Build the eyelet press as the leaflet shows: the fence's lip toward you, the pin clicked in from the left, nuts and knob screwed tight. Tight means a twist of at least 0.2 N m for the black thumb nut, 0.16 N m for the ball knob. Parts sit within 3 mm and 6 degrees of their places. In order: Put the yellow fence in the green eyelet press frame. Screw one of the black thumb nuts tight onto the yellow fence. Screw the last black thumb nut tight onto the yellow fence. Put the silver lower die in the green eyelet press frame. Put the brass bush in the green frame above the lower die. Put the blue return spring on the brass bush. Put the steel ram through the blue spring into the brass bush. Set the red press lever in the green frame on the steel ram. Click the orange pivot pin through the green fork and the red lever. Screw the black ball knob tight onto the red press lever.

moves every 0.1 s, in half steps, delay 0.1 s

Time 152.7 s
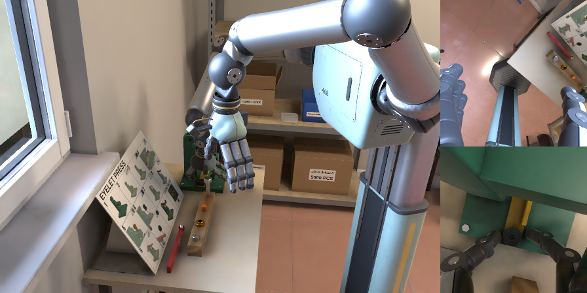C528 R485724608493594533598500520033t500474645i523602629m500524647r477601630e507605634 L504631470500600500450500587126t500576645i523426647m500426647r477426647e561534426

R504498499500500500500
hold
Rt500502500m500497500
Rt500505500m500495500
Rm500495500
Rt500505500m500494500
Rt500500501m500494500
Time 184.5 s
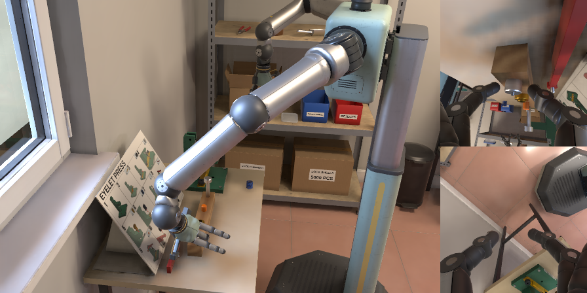C528 R548684705499600499567500426039t500471645i523602629m500527647r477602629e599583750 L484721521530576557409504542037t500529645i523397629m500474647r477397629e521613510

Lt500496500m500504500
Lt500495500m500505500
Lt500495500m500505500
Lt500495500m500505500
Lt500495500m500505500
Lt500495500m500505500
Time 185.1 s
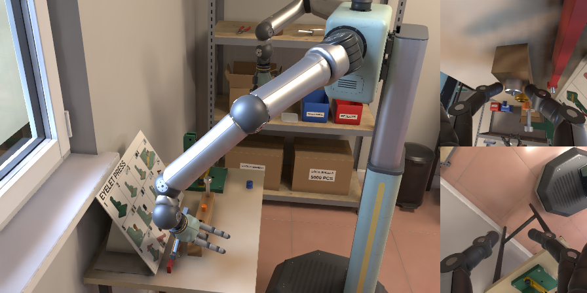C528 R548684705499600499567500426039t500471645i523602629m500527647r477602629e599583750 L484721521530576557409504542026t500523645i523397629m500479647r477397629e521613510

Lt500495500m500505500
Lt500499500m500501500
Lt500494498i500502502m500510497r500502502
Lt500488495i500506505m500519492r500506505
Lt500483493m500525488
Li500506505m500523489r500506505
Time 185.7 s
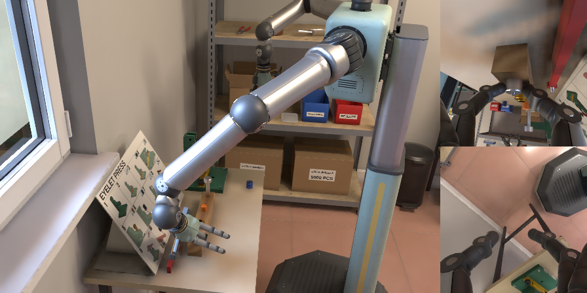C528 R548684705499600499567500426039t500471645i523602629m500527647r477602629e599583750 L484721521529576557409504541019t500520645i523400632m500483646r477400632e521613509

Lt500483494i500506505m500523490r500506505
Li500506505r500506505
Li500507505r500507505
hold
hold
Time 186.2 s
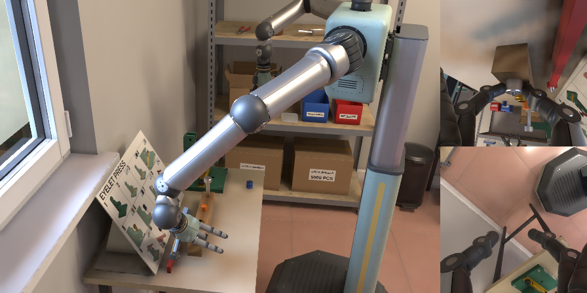C528 R548684705499600499567500426039t500471645i523602629m500527647r477602629e599583750 L484721521529576557409504541017t500519645i523409639m500484646r477409639e521613509

L504484501i500504502r500504502
L504468501
L502462499i500505503r500504503
L502466501499502498500i500505503r500505503
L502476501
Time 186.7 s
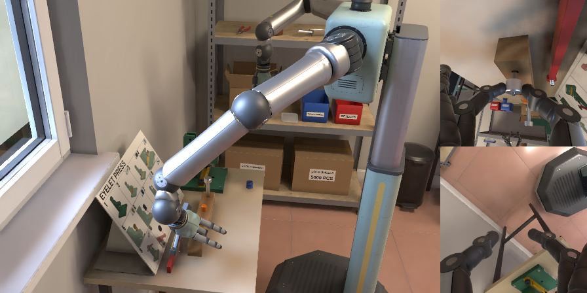C528 R548684705499600499567500426039t500471645i523602629m500527647r477602629e599583750 L484716521529577557409504541017t500519645i523415642m500483646r477414641e521607506

Lr500499499
Lr500499499
Lr500500499
Li500496497r500496497
Li500491495r500491494
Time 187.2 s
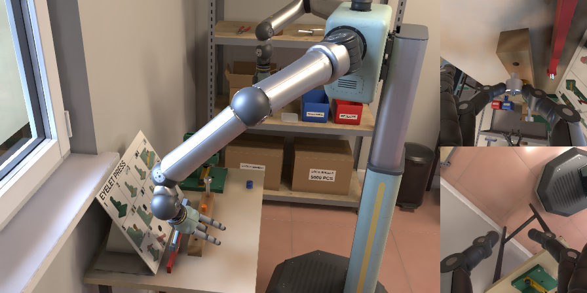C528 R548684705499600499567500426039t500471645i523602629m500527647r477602629e599583750 L484714521531576557409505542017t500519645i523418644m500483646r477417642e521607506

Li500491494
Li500491494r500491494
Li500497497r500491494
Lr500491493
Li500496497r500492493
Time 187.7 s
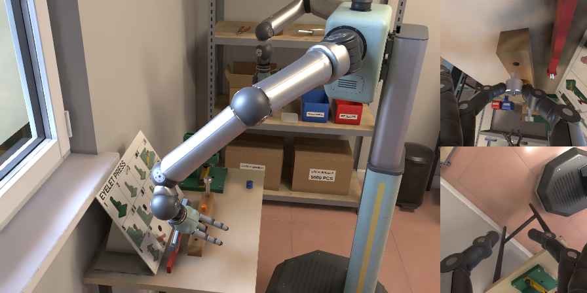C528 R548684705499600499567500426039t500471645i523602629m500527647r477602629e599583750 L484714521531576557409505542017t500519645i523411640m500483646r477402633e521607507

Li500496497
hold
hold
L516496518498490501500
L528492540496482501500
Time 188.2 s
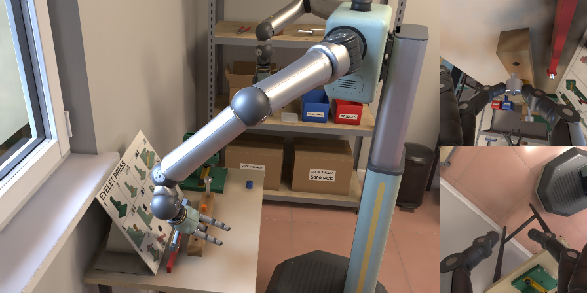C528 R548684705500600499567500426039t500471645i523602629m500527647r477602629e599583750 L485714523529577557408505539017t500519645i523411640m500483646r477397628e523606504

L541488555494476502500
L546484568492470502500
L549482578490464503500
L551482585490462503500
L555482592492460502500
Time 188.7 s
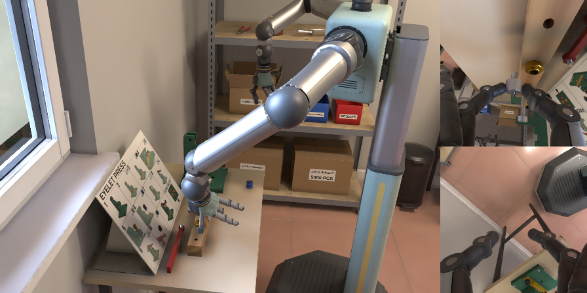C528 R548684705499600499567500426039t500471645i523602629m500527647r477602629e599583750 L497711541511582557401506511017t500519645i523411640m500483646r477397628e543597485

L558482594492458502500
L558484594492458502500
L556486594492460502500
L547492599494458502500
L531500603499458502500
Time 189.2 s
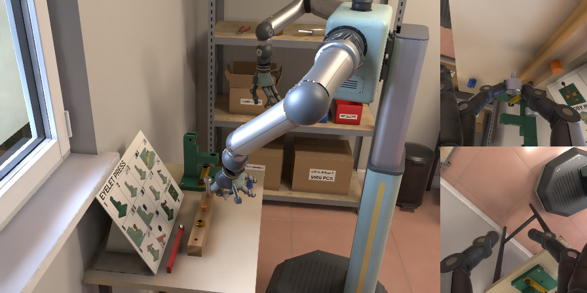C528 R548684705499600499567500426039t500471645i523602629m500527647r477602629e598583750 L511707568488586550404503471017t500519645i523411640m500483646r477397628e548595482

L515510604501458504500
L503518605504458505500
L496520603504460507500
L494520604504460507500e432578575
L494522604504458507500e434582589
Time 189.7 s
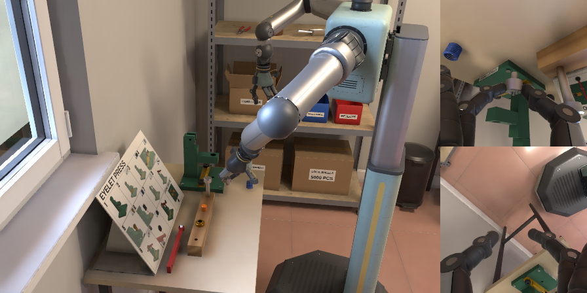C528 R548684705499600499567500426039t500471645i523602629m500527647r477602629e598584750 L511712596466584543423501436017t500519645i523411640m500483646r477397628e532613497

L492522604504458507500e445586599
L489522601504460507500e457586606
L483520592504464507500
L466514570504474505500
L450508537501488504500
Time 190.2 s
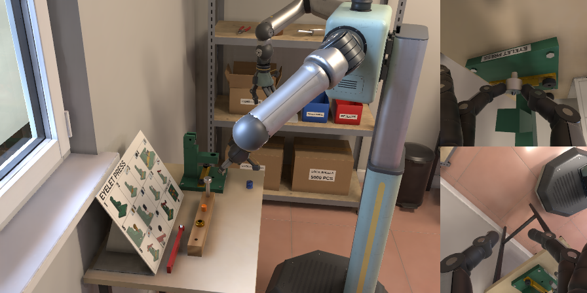C528 R548684706499600499567500426039t500471645i523602629m500527647r477602629e599584750 L506718621449580531449500414017t500519645i523411640m500483646r477397628e522633522

L452510516
L468516503500500500500
L483512499
L496504499
hold
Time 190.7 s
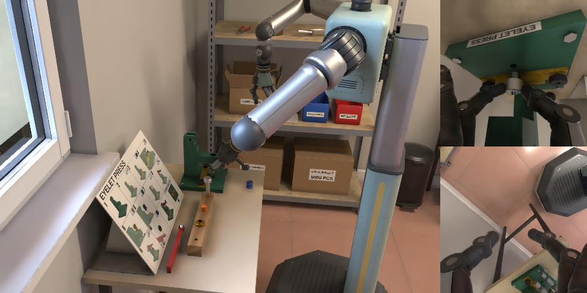C528 R548684706499600499567500426039t500471645i523602629m500527647r477602629e599584750 L498721624448580530450500413017t500519645i523411640m500483646r477397628e522635525

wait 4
L501500496
hold
hold
L502500499
L506504498502500501500
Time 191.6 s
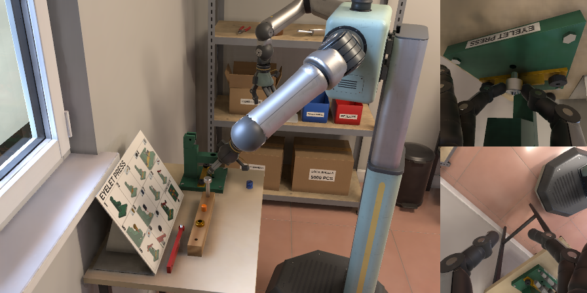C528 R548684706499600499567500426039t500471645i523602629m500527647r477602629e599584750 L498722623448580530450500413017t500519645i523411640m500483646r477397628e522635525

L510508499505500503500
L508506498
hold
hold
hold
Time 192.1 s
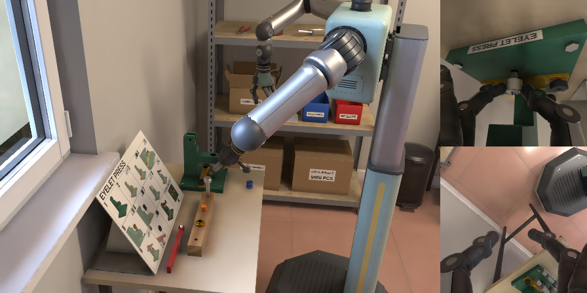C528 R548684706499600499567500426039t500471645i523602629m500527647r477602629e599584750 L499723623447579531450501413017t500519645i523411640m500483646r477397628e522635525

hold
L502500499501500502500
hold
L502502499
hold
L502504499
L502504499
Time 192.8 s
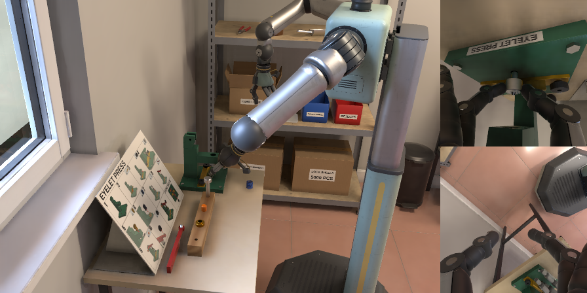C528 R548684706499600499567500426039t500471645i523602629m500527647r477602629e599584750 L499724623446578532450501413017t500519645i523411640m500483646r477397628e522635526

L501504498
L501502498
hold
hold
L502506499501500502500
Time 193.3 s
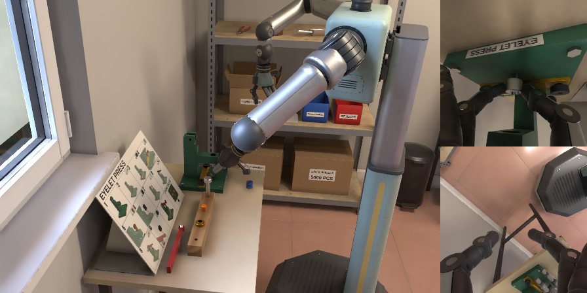C528 R548684706499600499567500426039t500471645i523602629m500527647r477602629e599584750 L499725623446578532450501413017t500519645i523411640m500483646r477397628e522635526

L502510499
L502510499
L501508498
L501506498
Li500496497
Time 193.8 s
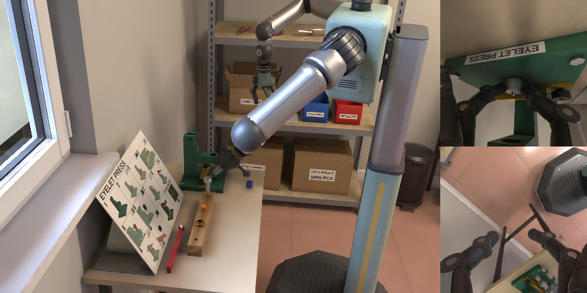C528 R548684706499600499567500426039t500471645i523602629m500527647r477602629e599584750 L499727623446578532450501413017t500519645i523409639m500483646r477397628e522636527

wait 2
Lt500492498i500499499m500512496
Lt500501500i500501500m500501500
Lm500499500
hold
Lt500500499m500499500
Lt500501500
Lt500505500i500498499m500495500
Lt500509500i500493495m500491500
